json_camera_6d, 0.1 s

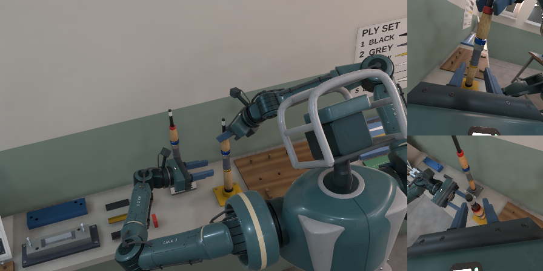R 63 -4 1574, -56 38 73, 47 -58 66, 35. L 11 104 1630, 93 -18 32, 36 56 -75, 42. Base. Camera 1236, -8 -78 -62
{"right": {"position": [0.063, -0.004, 1.574], "rotation": [-0.681, -0.717, -0.146, 0.469, -0.581, 0.665], "gripper": 0.035}, "left": {"position": [0.011, 0.104, 1.630], "rotation": [0.046, -0.812, -0.582, 0.361, 0.556, -0.749], "gripper": 0.042}, "base": [0.000, 0.000, 0.000]}

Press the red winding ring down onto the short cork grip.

{"right": {"position": [0.063, -0.004, 1.574], "rotation": [-0.682, -0.717, -0.146, 0.469, -0.581, 0.665], "gripper": 0.040}, "left": {"position": [0.011, 0.104, 1.630], "rotation": [0.046, -0.812, -0.582, 0.361, 0.557, -0.748], "gripper": 0.042}, "base": [0.000, 0.000, 0.000]}
